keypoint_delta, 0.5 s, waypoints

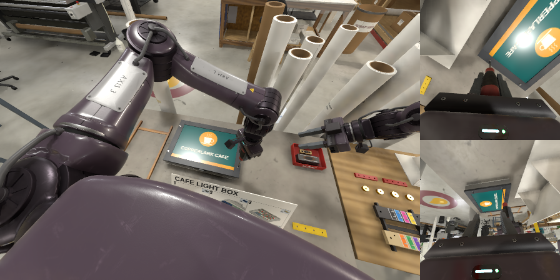R 349 447 283, -67 71 22, -31 -1 -95, 47. L 142 538 271, 0 100 0, -33 0 94, 29. Base. Head 23 57. Camera 1622, 0 84 54, 100 0 0

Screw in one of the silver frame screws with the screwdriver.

R500500500500500501500500501 L502505500529500468469499530 B500500500
